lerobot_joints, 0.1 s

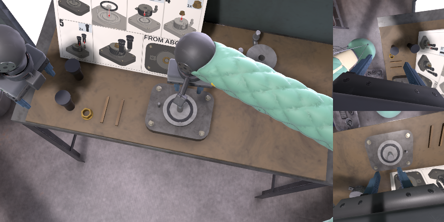R joints 129 55 -116 118 -68 86 -115, 652 -266 155, 0 0 -100, 14 99 0, 47. L joints 125 41 -101 115 -62 90 -50, 627 106 235, 0 1 -100, 85 -53 -1, 88. Torso joints 488. Camera 319 -196 1047, 29 -1 -96, -2 -100 1
{"right_j1.pos": 129.1, "right_j2.pos": 55.0, "right_j3.pos": -116.4, "right_j4.pos": 117.9, "right_j5.pos": -68.2, "right_j6.pos": 85.8, "right_j7.pos": -114.6, "right_grip.pos": 43, "left_j1.pos": 124.9, "left_j2.pos": 40.8, "left_j3.pos": -101.4, "left_j4.pos": 115.1, "left_j5.pos": -61.7, "left_j6.pos": 90.4, "left_j7.pos": -50.1, "left_grip.pos": 80, "t1.pos": 487.8}

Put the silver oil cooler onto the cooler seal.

{"right_j1.pos": 129.0, "right_j2.pos": 57.2, "right_j3.pos": -118.3, "right_j4.pos": 114.5, "right_j5.pos": -69.9, "right_j6.pos": 86.9, "right_j7.pos": -113.2, "right_grip.pos": 49, "left_j1.pos": 127.0, "left_j2.pos": 39.6, "left_j3.pos": -105.3, "left_j4.pos": 115.8, "left_j5.pos": -61.4, "left_j6.pos": 86.8, "left_j7.pos": -26.1, "left_grip.pos": 78, "t1.pos": 486.5}
